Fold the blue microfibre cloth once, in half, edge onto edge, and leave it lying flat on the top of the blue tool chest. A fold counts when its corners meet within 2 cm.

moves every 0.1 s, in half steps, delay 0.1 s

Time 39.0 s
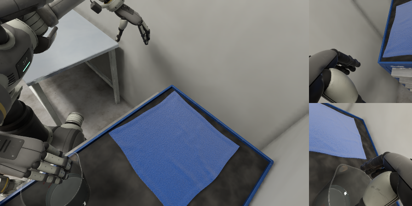C551 R451595286500600500600500497081t513490603i518589604m503590605r489590602l476588586e392601235 L490591393500600500400500503081t513510603i518411604m503410605r489410602l476412586e452569469

hold
R511498510500506500500t500503501i500497501m500496500r500496500l500497501 L515504493500504500500t500497501i500503501m500504500r500504500l500503501
R528496522500514500500t500507501i500493501m500493500r500493500l500495503 L538508481500514500500t500493501i500507501m500507500r500507500l500505503
R545498538500520500500t500510501i500490501m500490500r500490500l500493504 L560516472500522500500t500490501i500510501m500510500r500510500l500507504
R557500549500526500500t500511500i500489500m500489500r500490500l500494503 L576520467500526500500t500489500i500511500m500511500r500511500l500506503
R559504557500532500500t500511500i500490500m500489500r500489500l501494503 L579524465500530500500t500489500i500510500m500511500r500511500l500506503
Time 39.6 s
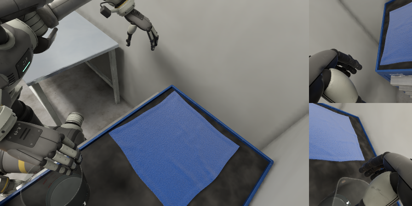C551 R457595290500600500599500487074t513496605i518582606m503583605r490583602l476583588e392587235 L497593389500600500401500513074t513504605i518418606m503417605r490417602l476416588e455571467

R556510564502534499500t500511500i500490500m500489500r500489500l501493502 L577528464499534498500t500489500i500510500m500511500r500511500l500507502e527522471
R552518564502534499500t500511500i500489500m500489500r500489500l500491502 L571534467499534498500t500494500i500503500m500502500r500506500l500508502
R546524563502534499500t500502500i500501500m500499500r500495500l500492501e572390578 L565536469499534498500t501478497i500511499m500506499r500506500l500509501
R541530562501534497500t501515498i500494499m500497499r500495500l499494499e580414582 L557540471500534500500t500498500i500501500m500502500r500501500l500503500
R536536558501532497500t500500499i500498500m500498500r500499500l499504499e584440582 L551542475500534500500t499500500i500501500m500502500r500503500l500503500
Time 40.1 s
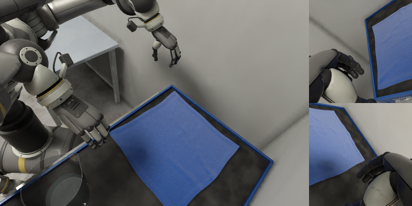C551 R473600309499600500589500454046t513511605i518569606m503569605r490567602l478568593e405546252 L519602379500600500411500546039t513483604i518433605m503430605r490431602l477430592e463578458

R528544553500532500500t500502500i500495500m500495500r500496500l500503498e590470569 L544544480499532498500t499507501i500499500m500502500
R522548547500534500500t499499500i500497500m500496500l500500499e595496558 L539546483499532498500m500502500
R518550540502532499500t501514498i500493499l500494499e592518546 L531546485500532500500
R513550532502528499500t503532490i500484496m500494498e582532533 L521544489500528500500
R505552523500522500500t500499500i500500501m500499500l500500499e570540518 L515544490499520498500
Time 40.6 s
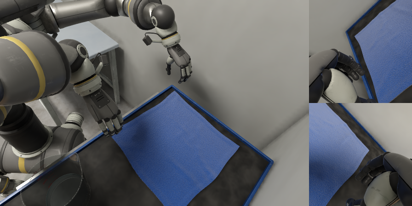C551 R479612322500600500571500429028t513521603i518561605m503564605r490563602l477566592e430539270 L530614374500600500429499571043t512488605i518433605m503433605r490433602l477431592e468587452

R502554518500512500500t499489503i500505501l500499500e561550507 L513546494499512498500
R500550512e548556498 L508544497500506500500e502514496
R497544507e535552492 L502536499e500516500
R497530502t500497500e522536493 L500522500
L500510500
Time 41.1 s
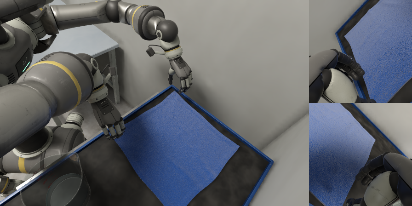C551 R480624326500600500565500424033t513517605i518562605m503563605r490563602l477565592e445553272 L532625373500600500435500576042t512488605i518433605m503433605r490433602l477431592e469593450

hold
hold
R500504500 L500502500
R501520502 L501520502
R502536503 L502536503
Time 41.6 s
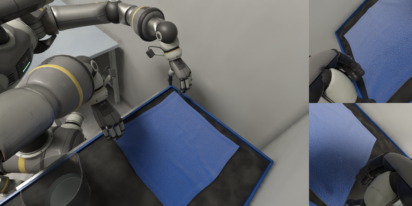C551 R480627326500600500565500424034t513516604i518563605m503563605r490563602l477564592e446555272 L532627373500600500435500576042t512488605i518433605m503433605r490433602l477431592e469594451

R502540503e523534502 L503542505
R498536501502502499500e521546492 L504536502
R499530498502502499500e514532496 L500530500
R500522500e510518501 L500522500
R501512502 L499512503
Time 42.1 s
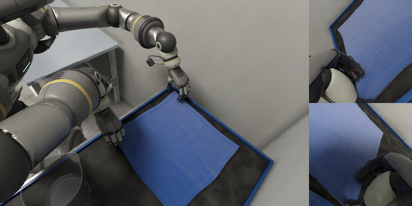C551 R480636326500600500565500424034t513516604i518563605m503563605r490563602l477564592e451562272 L533636373500600500435500576042t512488605i518433605m503433605r490433602l477431592e468599451

hold
hold
hold
L502502499
R500506500m500500501 L502506499
R500508500 L500508500
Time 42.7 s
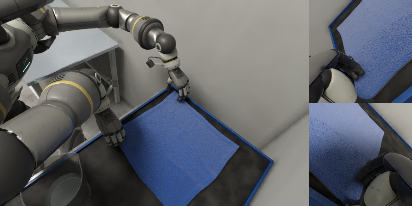C551 R480637326500600500565500424034t513516604i518563605m503563605r490563602l477564592e452564272 L533637373500600500435500576042t512488605i518433605m503433605r490433602l477431592e468600451

R500508500 L500508500
L500510500
R500508500 Lm500500501
hold
R500506500
L500508500i500500501
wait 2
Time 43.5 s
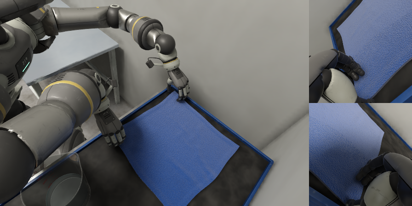C551 R480638326501600500565499424034t513516604i518563605m503563605r490563602l477564592e452564272 L533638373501600499435501576042t512488605i517434606m503434605r490433602l477431592e468600451

Rt500503500i500497500m500496500r500496500l500496500 Lt500496500i500503500m500503500r500504500l500503500
R500504500t500505500i500496500m500495500r500495500l500494500 L500508500t500495500i500506500m500505500r500505500l500505500
Rm500495500r500495500 Lr500505500
Rt500504500i500496500m500495500r500495500l500495500 Lt500495500i500506500m500505500r500505500l500505500
Rt500504500i500496500m500495500r500495500l500495500 L499506503t500495500i500507500m500505500r500505500l500505500
Rt500504500i500496500m500495500r500495500l500495500 Li500507500r500505500
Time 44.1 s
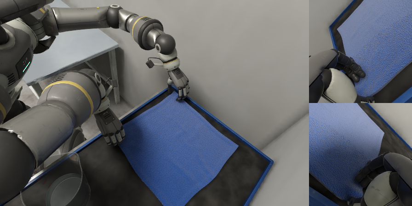C551 R480638326501600500565500424026t513520604i518559605m503558605r490558602l477558592e452564272 L533638373501600499435501576033t512483605i517438606m503438605r490439602l477436592e468600451

R500506500t500504500i500496500m500495500r500495500l500495500 Lt500495500i500507500m500505501r500505500l500505500
Rt500504500i500496500m500495500r500495500l500495500 L501508502t500495499i500507499m500504500r500505500l500505500
Rt500504500i500496500m500495500r500495500l500495500 Lt500495500i500508499m500505500r500505500l500505500
Rt500505500i500496500m500495500r500494500l500495500 Lt500495500i500507500m500505500r500505500l500505500
Rt500505500i500496500m500495500r500494500l501495500 L498510501m500505500r500505500l500506500
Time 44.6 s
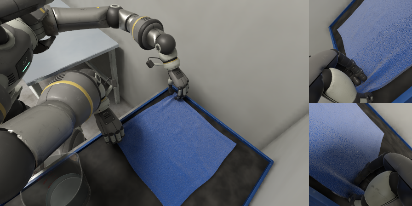C551 R480638326501600500565500424014t513525605i517553605m503551605r490550602l476550592e452564272 L533638373501600499435501576018t512477604i517447605m503445605r490447602l477444592e468600451

Rt500505500i500496500m500495500r500494500l501495500 Lt500495500i500506500m500504500r500505500l500505500
Rt500506500i500496501m500495500r500494500l500495500 Lt500494500i500508499m500505500r500505500l500506500
Rt500507500i500496501m500495500r500494500l500495500 L501510502t500494500i500508499m500505500r500505500l500506500
Rt500503499i500494500m500499500l500495500 Lt500493499i500508498m500505500r500506500l500506500
Ri500492499m500500499 Lt500492499i500502499m500505500r500506500l500506500
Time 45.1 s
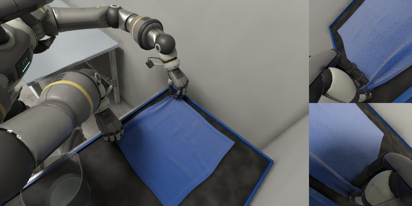C551 R480637326501600500565500424007t513527606i517548606m503547606r489541603l476543592e452563272 L533637373501600499435501576007t513472605i517454606m503452605r490454602l477453592e468600451

Ri500491498 Lt500495499m500505500r500506500l500506500
R500506500t500505499m500499499 Lt500496499m500505500
Rt502522492i499489495m500494498l500501500 Lt500495498m500502499
R500506500t505538480i498481490m501490495 Lt502477492i499511496m500505497
Rt508547468i497474485m501487493 Lt505462480i499519491m501509495
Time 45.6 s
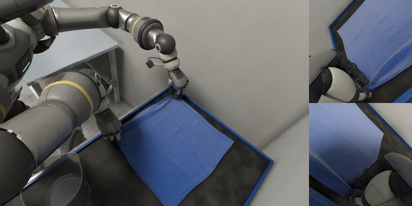C551 R480637326501600500565500424004t512528605i518543606m503546605r490538603l477540592e452564272 L533637373501600499435501576004t513472606i517455606m503456606r489461603l477460592e468600451

R500506500i497475485 Lt508453467i498526485m501513492
Rl500499500
hold
R500508500m501487493
Rt509544469
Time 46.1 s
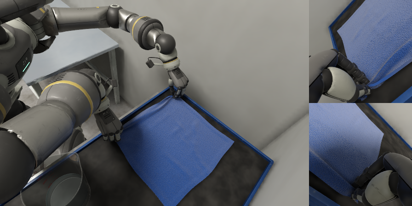C551 R480638327501600500565500424000t511531604i518543606m503545605r490538603l476540592e452564272 L533637373500600500435501576000t513467605i518455606m505456605r489461603l477460592e468600451

Lt507457468
hold
hold
R495482508 L493486511
R487456517 L487460520
R483434522 L483434522500498500500t507458469i497527485
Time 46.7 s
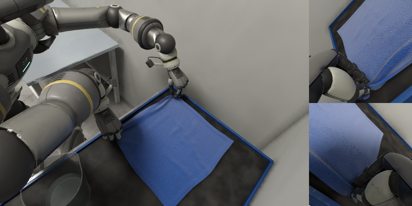C551 R479636327500600500565500424000t512532604i518543606m506546605r490538603l477539592e452563273 L532637374500600500435500576000t513465604i518455606m505456605r489461603l477460592e468600452

R482422521499498503500e479458508 L480422522
R485426517e479462504 L485426517
R490436514e480468503 L490436514501500502500
R493446511e484474505 L493448511
R494454509e486478504 L495454508
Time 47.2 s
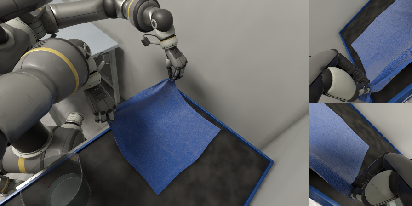C551 R475617332499600500565500424000t512532604i518543606m506546605r490538603l477539592e447552275 L528617379500600500435500576000t514465604i518455606m505456605r490461603l477460592e465591456

R496474505 L496474505
hold
hold
L502502499
hold
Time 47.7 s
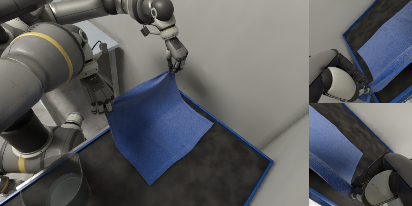C551 R474610333499600500565500424000t512532604i518543606m506546605r490538603l477539592e445549275 L527611380499600500435499576000t514465604i518455606m505456605r490461603l477460592e465588457

hold
hold
hold
hold
R518500477 L518500479498500497500
R539500452499500498500 L536500456494500494500
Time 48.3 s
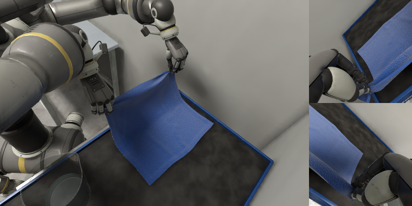C551 R474611333499600500565500424000t512532604i518543606m506546605r490538603l477539592e445549275 L527611380500600500435499576000t514465604i518455606m505456605r490461603l477460592e465588457

R553508434499498498500 L551508435490500492500
R559516428e482542448 L558518431489498490500
R560530427499498498500 L558530431488498489500e525516437
R559542428498498497500 L556542432488498489500e521522440
R550550436 L550548440488498489500
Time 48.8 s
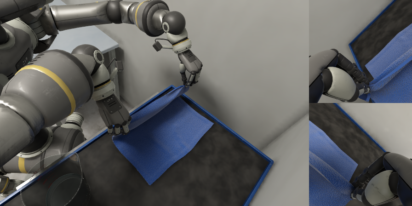C551 R488614317500600499566499425000t512532604i518543606m506546605r490538603l477539592e440558263 L541614364507599492434511575000t514465604i518455606m505456605r490461603l477460592e472591442

R544554446 L544556449489500490500
R537552458499498498500 L536552459492500491500
R530550465 L528548466493498493500
R521542473 L522542475494498494500
R516534480499500498500 L516536480495500496500
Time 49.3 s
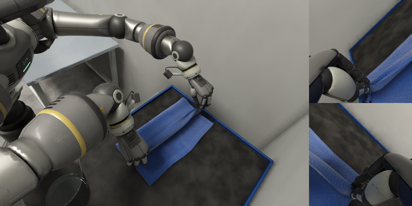C551 R500628302501600498567498426000t512532604i518543606m506546605r490538603l477539592e439567257 L552628350516597483435523573000t514465604i518454606m505456605r490461603l477460592e475600428

R510520489 L508520490
hold
hold
hold
hold
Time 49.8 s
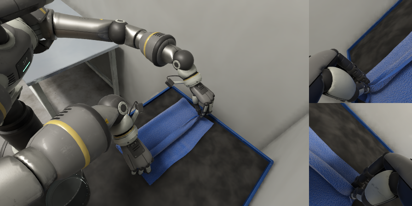C551 R502632300502600498567497426000t512532604i518543606m506546605r490538603l477539592e439569256 L554632347517597481436526572000t514465604i518454606m505456605r490461603l477460592e475603425

Rt508542470i497474485m498487493l500501500 Lt506460470i497526485m500512493l500499500
Rt505530484i498486493m498494497r499508501l498507501 Lt503473484i498515492m499503497r499492501l497493501
Rt501502497i499510500m498510500r498522502l498517502 Lt500501498i499493499m499488500r498478502l497482502
Rt501482500i500521499m499519500r499524500l500526500 Lt499522501i499480500m501481501r499476500l499477500
Rt502478500i501522498m499519500r500520499 Lt498527501i497480499m501482501r500480499l502478499
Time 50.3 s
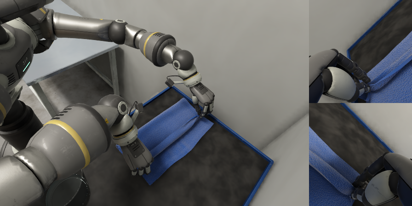C551 R502633300502600498567497426002t511532604i517547606m504548605r489546604l475546593e439569256 L554633347517597481436526572000t515464603i521452606m503454604r488454604l474453593e475603425

Rt501477501i500518498m499516500r502510498 Lt499525501i498484499m501485500r502490498
Rt500490500i500507499m500506500r501506499l501506499 Lt499510500i499494499m500493500r501495499l502493499
Rt500498500i500500501 Lt500502500i500499500
Rm500499500r500501500l501502500 Li500501500
Lt500499500
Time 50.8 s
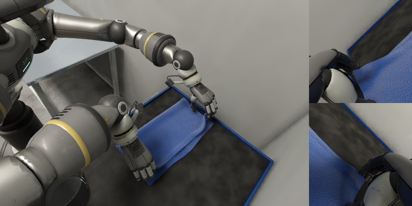C551 R502633300502600498567497426045t513510604i518568605m504568605r489567602l476568592e439569256 L554633347517597481436526572044t512489604i517432605m503433605r489434602l477431592e475603425

R500502500i500499500 L502500499t500499500
R502506496 L504500495
R508508490 L508500490
R514504484 L512500485
R517500482 L517498482
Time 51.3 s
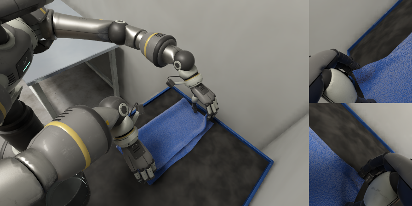C551 R503633299502600498567497426043t513512604i518566605m503567605r489567602l477569592e439569256 L555633346517597481436526572043t513488604i517433605m503433605r489433602l477431592e475603423

R516494480499500498500 L518492479496500498500
R514484482 L514486482494500494500
R511466488 L510474489492500491500
R505450497 L503458498492500491500
R492438510e488480500 L492444510495498496500e501474528
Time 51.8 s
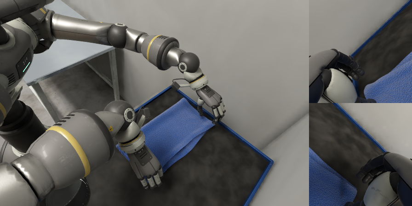C551 R507630294503600497567496426043t513512604i518566605m503567605r489567602l477569592e437568255 L560629342521595477437531571043t513488605i517433605m503433605r489433602l477431592e476602417

R479432523e490476504 L479434523e499464543
R463430539e492468510 L464430541502500503500e494462563
R451434557e495462515 L451434557506502506500
R443444567e502462522 L443444564507500507500
R441456565501500502500 L442454562508500509500
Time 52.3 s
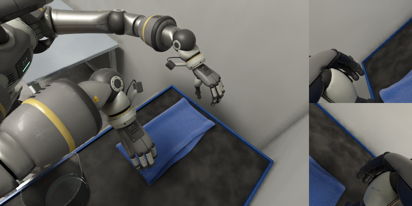C551 R500612302503600497567496426043t513512604i518566605m503567605r489567602l477569592e435561257 L552612350521595477437531571043t513488605i517433605m503433605r489433602l477431592e475593431

R448468556 L450468555510500508500
R459478544 L459478544507500507500
R472488531501500502500 L472488531506502506500
R484496520 L484494520
R494500509 L493498507501500502500
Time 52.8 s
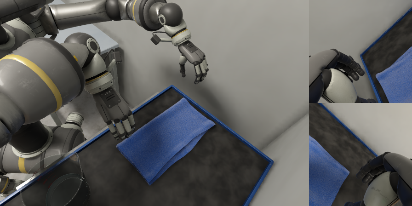C551 R487603316503600498567496426043t513512604i518566605m503567605r489567602l477569592e436552263 L540604363515597483435523572042t513488605i517433605m503433605r489433602l477431592e470588446

hold
L500500500
hold
R500500500
hold
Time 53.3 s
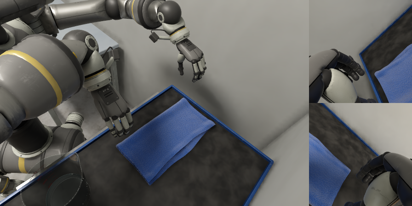C551 R486603317502600498567497426043t513512604i518566605m503567605r489567602l477569592e436552264 L538603365514598484435521573042t513488605i517433605m503433605r489433602l477431592e470588447

hold
hold
hold
hold
hold
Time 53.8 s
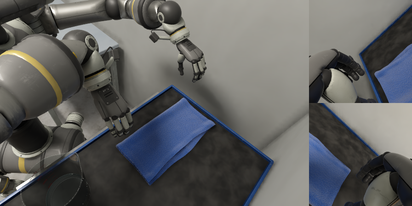C551 R486603317502600498567497426043t513512604i518566605m503567605r489567602l477569592e436552264 L538603365514598484435521573042t513488605i517433605m503433605r489433602l477431592e470588447

done
